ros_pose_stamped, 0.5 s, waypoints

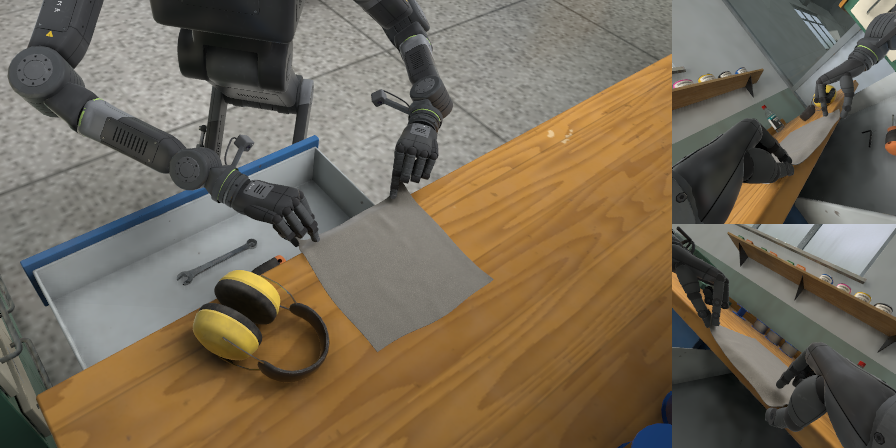R 458 251 167, 20 65 -73, 21 70 68, 24, tips 15 9 125, 16 52 126, 6 44 74, -10 40 66, -21 39 59. L 324 387 170, 68 -11 -72, -71 11 -69, 0, tips 13 -38 126, 17 -51 125, 6 -45 63, -10 -43 56, -22 -42 51. Camera 1053 308 904, -65 -2 -76, -13 99 9
right_pose: {position: {x: 0.4577, y: 0.2506, z: 0.1670}, orientation: {x: 0.138, y: 0.920, z: 0.362, w: 0.055}}
right_gripper: {position: 0.0244}
right_thumb: {thumb_x: 0.0151, thumb_y: 0.0087, thumb_z: 0.1246}
right_index: {index_x: 0.0165, index_y: 0.0521, index_z: 0.1257}
right_middle: {middle_x: 0.0063, middle_y: 0.0439, middle_z: 0.0738}
right_ring: {ring_x: -0.0099, ring_y: 0.0399, ring_z: 0.0659}
right_little: {little_x: -0.0211, little_y: 0.0388, little_z: 0.0594}
left_pose: {position: {x: 0.3238, y: 0.3872, z: 0.1696}, orientation: {x: -0.602, y: 0.706, z: -0.286, w: 0.241}}
left_gripper: {position: 0.0000}
left_thumb: {thumb_x: 0.0132, thumb_y: -0.0382, thumb_z: 0.1262}
left_index: {index_x: 0.0167, index_y: -0.0509, index_z: 0.1255}
left_middle: {middle_x: 0.0064, middle_y: -0.0447, middle_z: 0.0634}
left_ring: {ring_x: -0.0098, ring_y: -0.0432, ring_z: 0.0562}
left_little: {little_x: -0.0221, little_y: -0.0420, little_z: 0.0509}

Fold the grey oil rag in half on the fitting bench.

right_pose: {position: {x: 0.4570, y: 0.2484, z: 0.1684}, orientation: {x: 0.138, y: 0.920, z: 0.362, w: 0.055}}
right_gripper: {position: 0.0135}
right_thumb: {thumb_x: 0.0152, thumb_y: 0.0201, thumb_z: 0.1247}
right_index: {index_x: 0.0173, index_y: 0.0472, index_z: 0.1246}
right_middle: {middle_x: 0.0063, middle_y: 0.0440, middle_z: 0.0739}
right_ring: {ring_x: -0.0100, ring_y: 0.0401, ring_z: 0.0655}
right_little: {little_x: -0.0202, little_y: 0.0389, little_z: 0.0590}
left_pose: {position: {x: 0.3243, y: 0.3880, z: 0.1696}, orientation: {x: -0.602, y: 0.706, z: -0.285, w: 0.242}}
left_gripper: {position: 0.0001}
left_thumb: {thumb_x: 0.0160, thumb_y: -0.0510, thumb_z: 0.1221}
left_index: {index_x: 0.0188, index_y: -0.0408, index_z: 0.1215}
left_middle: {middle_x: 0.0064, middle_y: -0.0455, middle_z: 0.0626}
left_ring: {ring_x: -0.0099, ring_y: -0.0433, ring_z: 0.0560}
left_little: {little_x: -0.0218, little_y: -0.0422, little_z: 0.0508}
